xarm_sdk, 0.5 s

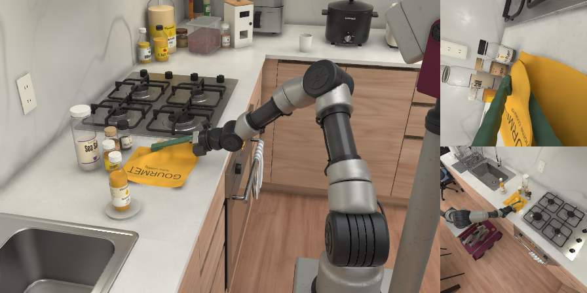R 634 -372 946, 96 -1 -29, -26 -49 -83, 2. Camera 169 824 1686, 18 -85 -50, -98 -21 -1
arm.set_servo_cartesian([633.7, -372.3, 945.6, -109.4, -28.1, -81.2])
arm.set_gripper_position(13)

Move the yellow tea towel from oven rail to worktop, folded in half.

arm.set_servo_cartesian([634.1, -370.4, 951.6, -109.0, -28.4, -80.9])
arm.set_gripper_position(142)
